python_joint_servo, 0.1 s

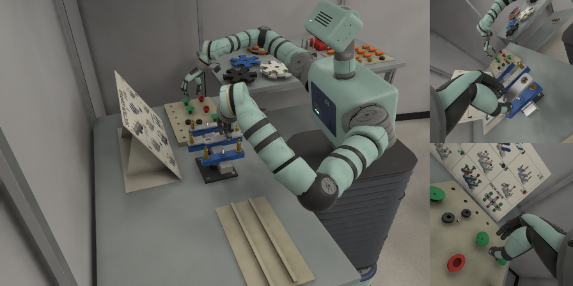R joints 55 95 -38 109 100 -66 47, 537 -380 89, 0 0 -100, 99 12 0, 27, tips 13 20 104, 18 60 106, 3 59 105. L joints 80 56 -28 101 139 -107 14, 492 122 198, 1 -4 -100, -13 99 -4, 19, tips 13 -24 104, 18 -55 105, 3 -55 105. Torso joints 179. Base. Camera 656 911 750, -13 -80 -58, -98 18 -3
right.servo_j([0.955, 1.666, -0.657, 1.898, 1.740, -1.157, 0.813])
right.gripper.move(0.027)
right.move_thumb(0.013, 0.020, 0.104)
right.move_index(0.018, 0.060, 0.106)
right.move_middle(0.003, 0.059, 0.105)
left.servo_j([1.389, 0.983, -0.495, 1.757, 2.417, -1.859, 0.243])
left.gripper.move(0.019)
left.move_thumb(0.013, -0.024, 0.104)
left.move_index(0.018, -0.055, 0.105)
left.move_middle(0.003, -0.055, 0.105)
torso.move(0.179)
base.move(0.000, 0.000, 0.000)

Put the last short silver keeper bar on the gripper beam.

right.move_thumb(0.013, 0.019, 0.104)
left.servo_j([1.401, 0.919, -0.521, 1.749, 2.344, -1.824, 0.251])
left.gripper.move(0.004)
left.move_thumb(0.014, -0.037, 0.100)
left.move_index(0.018, -0.045, 0.102)
left.move_middle(0.003, -0.050, 0.103)
